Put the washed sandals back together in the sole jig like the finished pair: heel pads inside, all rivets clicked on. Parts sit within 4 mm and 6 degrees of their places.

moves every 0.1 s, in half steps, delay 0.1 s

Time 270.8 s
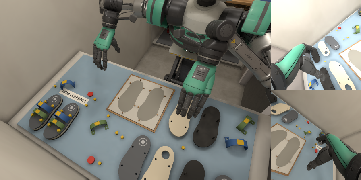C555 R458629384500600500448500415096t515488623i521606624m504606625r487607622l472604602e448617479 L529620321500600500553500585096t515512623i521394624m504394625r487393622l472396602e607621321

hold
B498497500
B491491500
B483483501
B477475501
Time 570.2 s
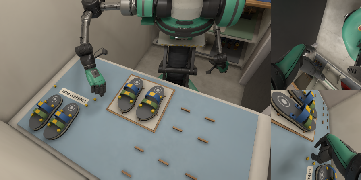C555 R430672369474594478566500424013t515527624i515567625m507544574r490540566l479539560e425617479 L622737457496561579428443540096t515512623i521394624m504394625r487393622l472396602e616661507

R474530501
R484522500
R490514501
hold
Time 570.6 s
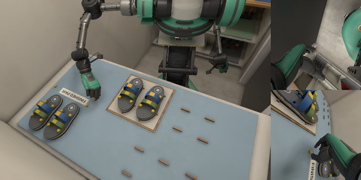C555 R425678369474594478565500424013t515527624i515567625m507544574r490540566l479539560e425618478 L622737457496561579428443540096t515512623i521394624m504394625r487393622l472396602e616661507

R500502500
hold
R500500500
hold
R498504500
R498510498
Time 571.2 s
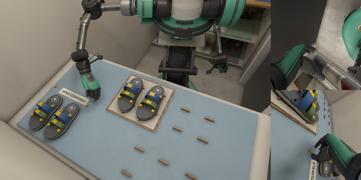C555 R424679369474594478565500424013t515527624i515567625m507544574r490540566l479539560e425618478 L622737457496561579428443540096t515512623i521394624m504394625r487393622l472396602e616661507

R498514498
R498516496
R498514498
R498510498
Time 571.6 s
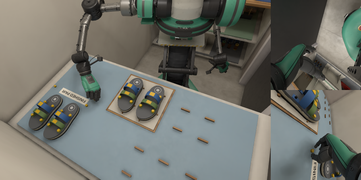C555 R424682368474594478565500424013t515527624i515567625m507544574r490540566l479539560e425619477 L622737457496561579428443540096t515512623i521394624m504394625r487393622l472396602e616661507

R498506498
R500504498
hold
hold
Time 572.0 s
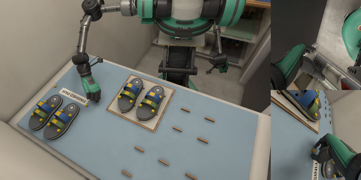C555 R424683368474594478565500424013t515527624i515566625m507544574r490540566l479539560e425619476 L622737457496561579428443540096t515512623i521394624m504394625r487393622l472396602e616661507

R502504502t500502500i500498500
R502504504t501508498i501493498m500500498r500500499l500500499
Rt501513497i502487497m500500497r500500497l500500497
Rt501513497i502487497m500500497l501500497
Rt501508498m500500497r500500497
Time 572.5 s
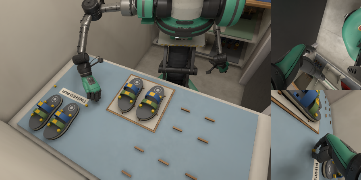C555 R424683368474594478565500424002t515535623i516559624m507544571r490540563l479539557e425619477 L622737457496561579428443540096t515512623i521394624m504394625r487393622l472396602e616661507

Rt501504499i501496499m500500497r500500497l501501497
Rt501499500i500501500m500500497
Rt500501500i500499500m500500497r500500497l500500498
Rt500503500i500498500m500500497r500501497l500500498
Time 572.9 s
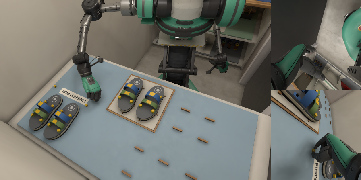C555 R424683368474594478565500424003t515533623i516560624m507544568r490541560l479540554e425619477 L622737457496561579428443540096t515512623i521394624m504394625r487393622l472396602e616661507

Ri500497499m500500497
Rt501505499i501496499m500501498l500501499
Rr500501499
hold
R500502500
R498494500
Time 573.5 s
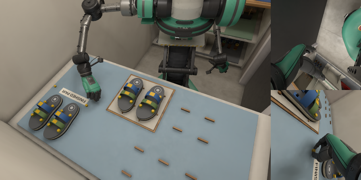C555 R424683368474594478565500424003t515534624i516559624m507545565r490542558l479541553e425619477 L622737457496561579428443540096t515512623i521394624m504394625r487393622l472396602e616661507

R498488500
R498488500t501504499i500497499
Rt500502500i499499500m500499501r500500501
Ri500499500m500499502l500500501
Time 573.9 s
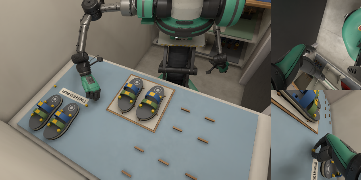C555 R424681368474594478565500424003t515534624i516560625m507545565r490542558l479541553e425619477 L622737457496561579428443540096t515512623i521394624m504394625r487393622l472396602e616661507

Ri500498500r500499502l500500502
Ri500497499m500500502
Rt500503499i500496499
Rt500504499i501496499
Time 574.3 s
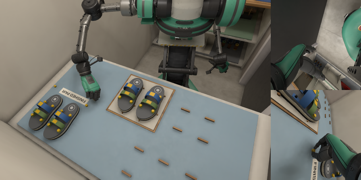C555 R424681368474594478565500424003t515534624i516560625m507544567r490541560l479541554e425619477 L622737457496561579428443540096t515512623i521394624m504394625r487393622l472396602e616661507

hold
hold
hold
Ri500496499
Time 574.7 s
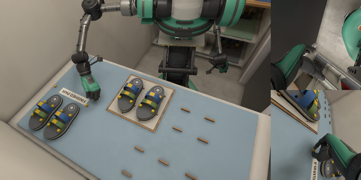C555 R424681368474594478565500424002t515534624i516559625m507544567r490541560l479541554e425619477 L622737457496561579428443540096t515512623i521394624m504394625r487393622l472396602e616661507

hold
hold
hold
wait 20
R506490503
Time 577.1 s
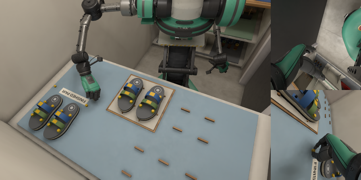C555 R424681368474594478565500424002t515534624i516559625m507544567r490541560l479541554e425619477 L622737457496561579428443540096t515512623i521394624m504394625r487393622l472396602e616661507

R511480505
R517470510
R520464515
R526462515
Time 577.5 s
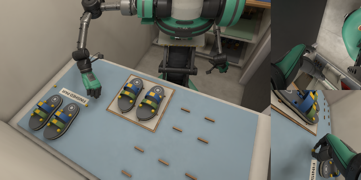C555 R427676370474594478565500424002t515534624i516559625m507544567r490541560l479541554e426616480 L622737457496561579428443540096t515512623i521394624m504394625r487393622l472396602e616661507

R530464518
R538474523500496500500e505488525
R545484528500490500500e505490527
R553490532500488500500
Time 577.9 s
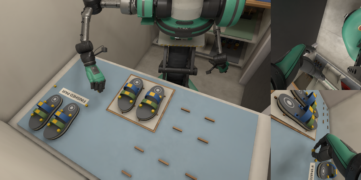C555 R435670375474594477567500426002t515534624i516559625m507544567r490541560l479541554e427613485 L622737457496561579428443540096t515512623i521394624m504394625r487393622l472396602e616661507

R556490535500488500500t500505499i501495499m500500499r500501499l500500499
R560500537502488498500
R556494535500488498500t500506498
R554496535500488500500t500503499
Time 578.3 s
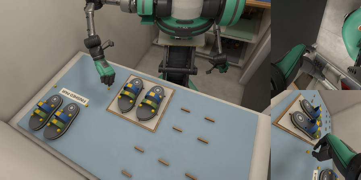C555 R447669383477594474573500432000t515539623i517555624m507544567r490542559l479541554e429609491 L622737457496561579428443540096t515512623i521394624m504394625r487393622l472396602e616661507

R556498537500488500500t500502499i500498499m500500499
R556498533500486498500t500499502i500500502m499500508r500498507l500498506
R557498525500486498500
R557500509502486500500t500500501i500499501l500499505
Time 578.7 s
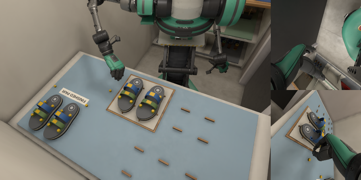C555 R459668389479594472580500440000t515539624i517555626m506543573r490540564l479539558e430607495 L622737457496561579428443540096t515512623i521394624m504394625r487393622l472396602e616661507

R559500491502486500500t500504500i500495499
R557498479500484500500t500502500i500497499
R555498474500484498500t500504499i501495498m500500499r500500499l500500499
R556498472500484498500t501509497i502490497m500500497r500500497l501500497
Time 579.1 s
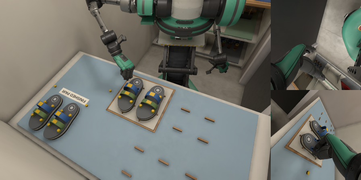C555 R472668386482594470586500449000t515540624i517552625m506544574r490540566l479539560e427611487 L622737457496561579428443540096t515512623i521394624m504394625r487393622l472396602e616661507

R556500472500484500500t501511496i502488496
R550500470500486500500m500500497r500500497l501501497
R546502469500490500500t501511496m500500497r500500497l501500497
R544502467498490500500m500500497l500500498
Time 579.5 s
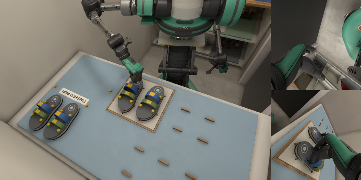C555 R483669380486594469591500458000t515541624i517551625m506544570r490540562l479539556e425619474 L622737457496561579428443540096t515512623i521394624m504394625r487393622l472396602e616661507

R546502467498490500500m500500497r500500497l500500498
R546502469500490500500m500500497r500501497l500500498
R544502471500490500500m501500497l500501498
R540504472500490500500m501500497r500501498l500501498
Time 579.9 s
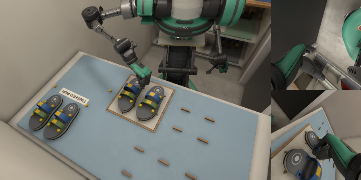C555 R492669373488594468594500465000t515541624i517551625m506544566r490541558l479539553e426626462 L622737457496561579428443540096t515512623i521394624m504394625r487393622l472396602e616661507

R535506478m500500497r500501498
R522506483498498500500l500501499
R514504486498498500500m500501498r500501499
R507504489r500501499l500501499
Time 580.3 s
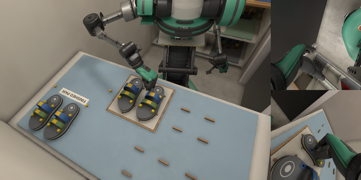C555 R498671369489594467595500468000t515541624i517551625m506544563r490542557l479541551e428630455 L622737457496561579428443540096t515512623i521394624m504394625r487393622l472396602e616661507

R507504493r499501499
Rr499501499
hold
R500500500r500501500
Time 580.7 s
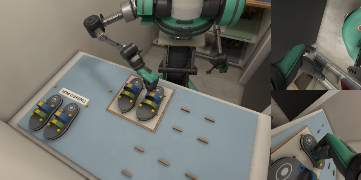C555 R499671368489594467595500468000t515541624i517551625m507545563r490543556l478542551e428631453 L622737457496561579428443540096t515512623i521394624m504394625r487393622l472396602e616661507

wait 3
R498490504t502509497i502490496m500500501l500500501
R497480508t501504498i501496498m500499505r500500503l501498502
R493470511t500496500i499506500m500501507r500498505l501498505
R486466514500502500500t500497500i499505500m500499509r500497508l501498507
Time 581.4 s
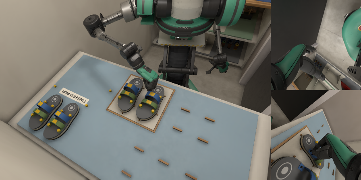C555 R498669369489594467595500468000t515540624i517551625m507544566r490543558l479540552e427630455 L622737457496561579428443540096t515512623i521394624m504394625r487393622l472396602e616661507

R472466519500508500500t500492500i498509500m499499507r500498506l500499506
R457468523500516500500t500496500i499504500r500499505
R443470523500520500500t500492500i499508500r500500502
R435474522502522500500t500497500i499504500l500500501
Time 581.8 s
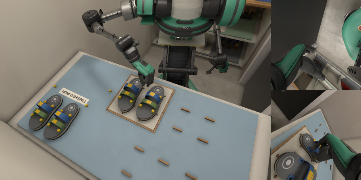C555 R491661373487594468592500461002t515534624i516559625m506544574r490540565l479539559e425624464 L622737457496561579428443540096t515512623i521394624m504394625r487393622l472396602e616661507

R429482518502524500500t500493500i499507500
R428490514500524500500
R429498506500522500500
R429504502500520500500
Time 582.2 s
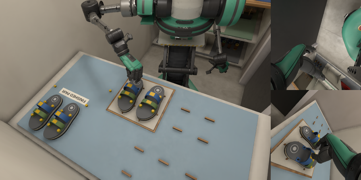C555 R476658376481594471584500445012t515527624i515565625m506544574r490540566l479539560e425617477 L622737457496561579428443540096t515512623i521394624m504394625r487393622l472396602e616661507

R428510499500520500500
R424512499500520500500
R424510499502520500500e503494525
R426508499500520500500
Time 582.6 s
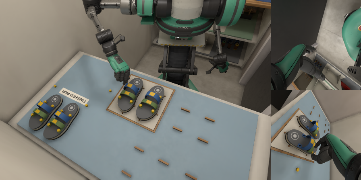C555 R460660376478594474575499434013t515527624i515566625m506544574r490540566l479539560e426613483 L622737457496561579428443540096t515512623i521394624m504394625r487393622l472396602e616661507

R424508497500520502500
R426508499500518502500
R440506499500514500500
R458504497500512500500
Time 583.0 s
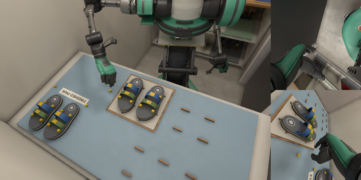C555 R444662376474594477565500424013t515527624i515566625m506544574r490540566l479539560e427612487 L622737457496561579428443540096t515512623i521394624m504394625r487393622l472396602e616661507

R478502497
hold
hold
R502500500
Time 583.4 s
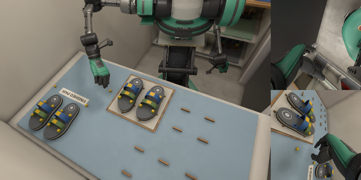C555 R440662376473594478562500421013t515527624i515566625m506544574r490540566l479539560e427612487 L622737457496561579428443540096t515512623i521394624m504394625r487393622l472396602e616661507

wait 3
R502500500
hold
R500500500
hold
hold
R503512504500496500500
R507524509500492500500
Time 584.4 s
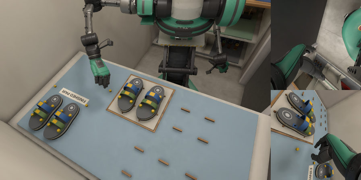C555 R440663376473594478562500422013t515527624i515566625m506544574r490540566l479539560e427612487 L622737457496561579428443540096t515512623i521394624m504394625r487393622l472396602e616661507

R510536513500488500500
R512544516500484500500
R512550516500480500500
R512548514500482500500
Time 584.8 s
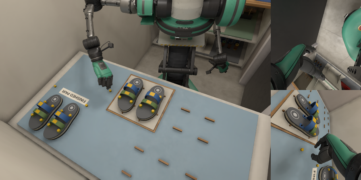C555 R442671379475594476570500428013t515527624i515566625m506544574r490540566l479539560e427612488 L622737457496561579428443540096t515512623i521394624m504394625r487393622l472396602e616661507

R511540511500486500500
R509530509500488500500
R503516504
hold
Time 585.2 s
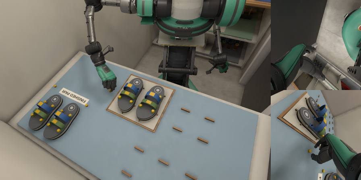C555 R444679381478594473577500436013t515527624i515566625m506544574r490540566l479539560e427612487 L622737457496561579428443540096t515512623i521394624m504394625r487393622l472396602e616661507

hold
hold
R500506500
R500512500
R500516500
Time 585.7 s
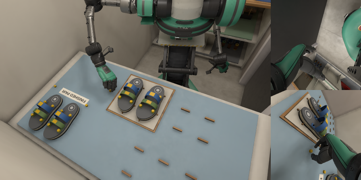C555 R444680381478594473577500436013t515527624i515566625m506544574r490540566l479539560e427612487 L622737457496561579428443540096t515512623i521394624m504394625r487393622l472396602e616661507

R498514500
R500510502
R500506502
hold
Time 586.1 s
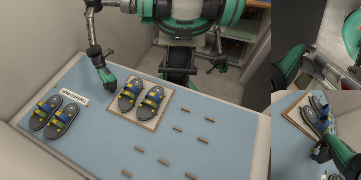C555 R444683381478594473577500436013t515527624i515566625m506544574r490540566l479539560e427613487 L622737457496561579428443540096t515512623i521394624m504394625r487393622l472396602e616661507

hold
Rt501505499i501496499m500500499r500500499l500500499
Rt501508498i501492498m500500497r500500497l501500497
Rt501507499i501493499
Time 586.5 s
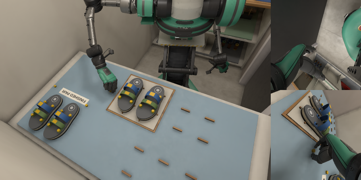C555 R444683381478594473577500436008t515531623i516562624m506544573r490540565l479539559e427613487 L622737457496561579428443540096t515512623i521394624m504394625r487393622l472396602e616661507

Rm500500497r500500497l501501497
Rt500499501i500501501m500500497r500500497l500500497
Rm500500497l500500498
Rt500501500i499500500m500500497r500501498l500501499
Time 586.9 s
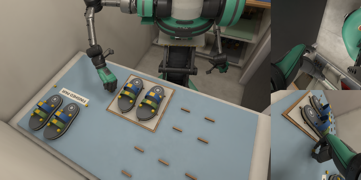C555 R444683381478594473577500436005t515532623i516560624m506544569r490540561l479539555e427613487 L622737457496561579428443540096t515512623i521394624m504394625r487393622l472396602e616661507

Ri500499500
R500498500
R500496500
R500494500m500500501
hold
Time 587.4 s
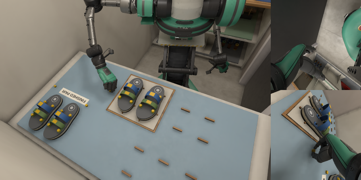C555 R444683381478594473577500436004t515533623i516560624m506544567r490541560l479540554e427612487 L622737457496561579428443540096t515512623i521394624m504394625r487393622l472396602e616661507

hold
hold
R502502500t500503500i500497500m500500499
R502504500i500498500
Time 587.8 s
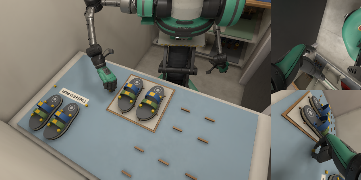C555 R444682381478594473577500436004t515533623i516560625m506544568r490541560l479540554e427612487 L622737457496561579428443540096t515512623i521394624m504394625r487393622l472396602e616661507

R502504500t500501500i500499500
R500502500t500499500i500501500m500500501
Rt500498500i500502500
Rt500497500i500503500
Ri500502500
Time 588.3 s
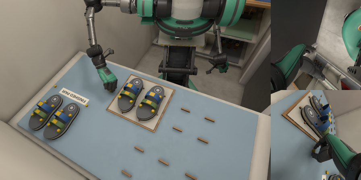C555 R444683381478594473577500436005t515532624i516560625m506544568r490541560l479540554e427613487 L622737457496561579428443540096t515512623i521394624m504394625r487393622l472396602e616661507

Rt500499500i500502500
hold
Ri500502500
hold
hold
Ri499502500
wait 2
Ri500499500
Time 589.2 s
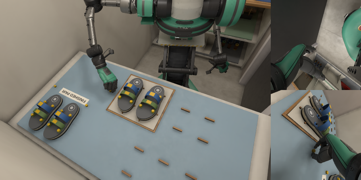C555 R444683381478594473577500436008t515530624i516564624m506544568r490541560l479540554e427613487 L622737457496561579428443540096t515512623i521394624m504394625r487393622l472396602e616661507

Rt500499501i499501501m500500506r500499506l500499505
R500498500t500502500i500501500
R500496500t501507499i501495499m500500502r500500502l500500502
Rt500499500i500500501m500500502r500500501l500500501
Ri499501501m500500501r500500501
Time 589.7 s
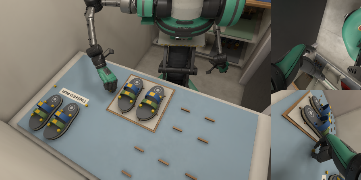C555 R444683381478594473577500436004t516534624i516562625m506543573r490540565l479540558e427612487 L622737457496561579428443540096t515512623i521394624m504394625r487393622l472396602e616661507

hold
hold
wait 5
R500500498
hold
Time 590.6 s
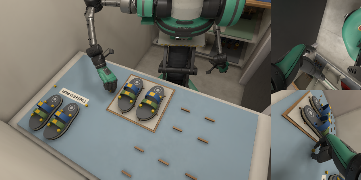C555 R444683381478594473577500436009t515530624i515564626m506544574r490540566l479539559e427612487 L622737457496561579428443540096t515512623i521394624m504394625r487393622l472396602e616661507

R500500498
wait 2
R500500500t500502500i500497500
Rt500505500i501494500
hold
